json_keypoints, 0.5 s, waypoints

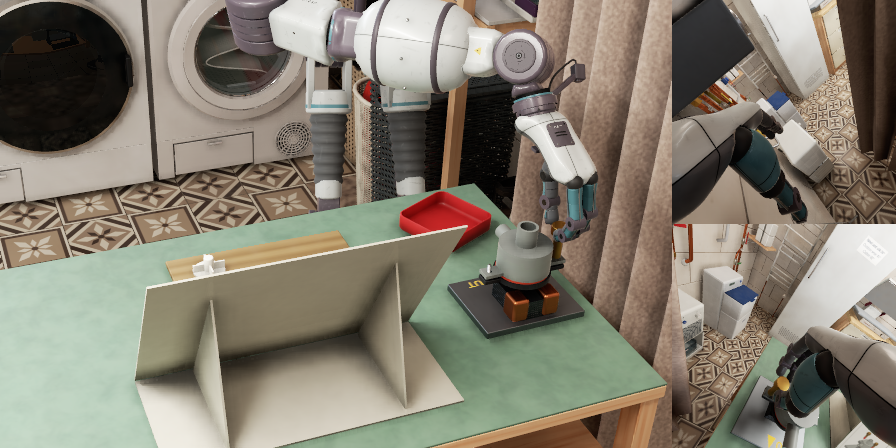R 851 156 143, 0 1 -100, 96 27 0, 24, tips 22 36 152, 34 80 154, 8 79 154. L 572 775 199, 0 0 -100, -100 0 0, 119, tips 21 13 152, 30 -130 154, 6 -130 154. Camera 2231 -368 1035, -84 11 -53, 12 99 2
{"right": {"points": [850.9, 154.8, 263.0, 829.5, 150.0, 143.0, 871.5, 161.8, 143.0], "thumb": [22.0, 35.6, 152.2], "index": [33.7, 79.9, 154.1], "middle": [8.2, 79.4, 153.6]}, "left": {"points": [571.9, 775.3, 319.0, 502.4, 775.3, 199.0, 641.4, 775.3, 198.9], "thumb": [21.4, 13.5, 151.9], "index": [30.0, -129.6, 153.6], "middle": [5.8, -130.1, 154.5]}}

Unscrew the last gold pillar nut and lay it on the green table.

{"right": {"points": [850.7, 156.8, 258.8, 840.1, 150.7, 138.8, 861.5, 161.8, 138.8], "thumb": [22.1, 49.7, 150.2], "index": [32.7, 73.2, 153.1], "middle": [9.0, 71.5, 152.7]}, "left": {"points": [572.2, 775.8, 319.0, 502.6, 775.8, 199.0, 641.6, 775.8, 199.0]}}
